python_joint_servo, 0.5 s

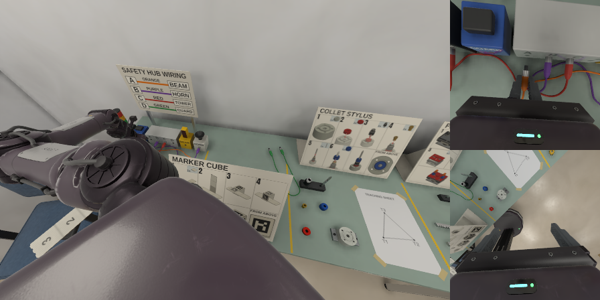R joints -17 146 26 94 -83 52 119, 457 -336 457, 0 0 -100, 0 -100 0, 110. L joints 103 128 -124 73 -47 4 74, 122 753 44, 27 20 -94, 60 -80 0, 13. Torso joints 840. Base. Head 49 52. Camera 102 59 684, 41 47 -79, 75 -66 0
right.servo_j([-0.292, 2.541, 0.451, 1.632, -1.453, 0.907, 2.070])
right.gripper.move(0.110)
left.servo_j([1.806, 2.231, -2.157, 1.266, -0.814, 0.074, 1.296])
left.gripper.move(0.013)
torso.move(0.840)
base.move(0.000, 0.000, 0.000)
head.move(0.851, 0.902)

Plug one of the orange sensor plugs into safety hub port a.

right.servo_j([-0.293, 2.542, 0.451, 1.631, -1.453, 0.908, 2.070])
left.servo_j([1.814, 2.213, -2.165, 1.250, -0.815, 0.078, 1.300])
left.gripper.move(0.000)
head.move(0.849, 0.902)
